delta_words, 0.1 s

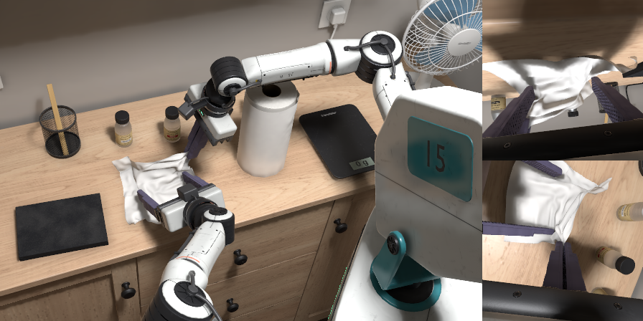R -22 1039 906, -25 96 8, -52 -20 83, 2. L -77 1089 841, -45 50 74, -85 0 -52, 100. Camera 1962, 7 76 65, 100 -9 0

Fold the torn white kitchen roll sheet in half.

R right 0 tipaway 0 close 2 L left 3 down 8 away 4 tipaway 0
